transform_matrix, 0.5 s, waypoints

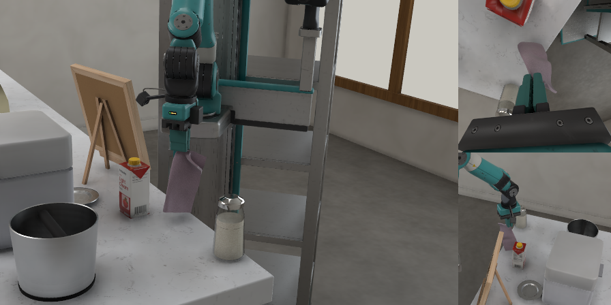R 580 -45 1102, 0 0 -100, -100 7 0, 3. Camera 1817 310 1524, -93 -18 -32, -21 98 5
matrix: -0.069 -0.998 0.000 0.580 -0.998 0.069 0.004 -0.045 -0.004 0.000 -1.000 1.102; gripper: 0.003

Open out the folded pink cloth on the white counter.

matrix: -0.450 -0.893 -0.010 0.629 -0.893 0.450 -0.006 -0.033 0.010 0.007 -1.000 1.067; gripper: 0.000
